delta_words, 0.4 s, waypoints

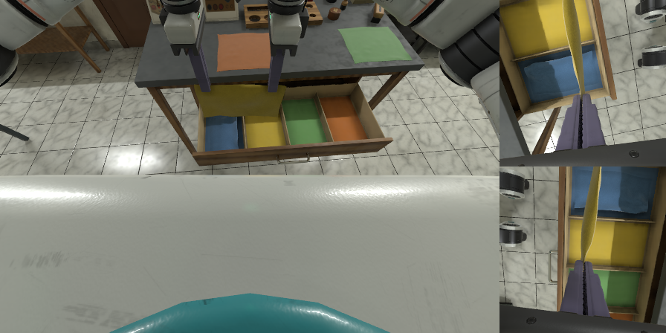R 62 320 381, -1 100 0, 0 0 100, 2. L -119 320 382, 0 100 -1, 0 -1 -100, 2. Base. Head 0 66. Camera 1262, 0 91 41, 100 0 0

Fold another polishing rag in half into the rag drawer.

R right 0 tipaway 0 close 1 L right 0 tipaway 0 close 1 B500500361
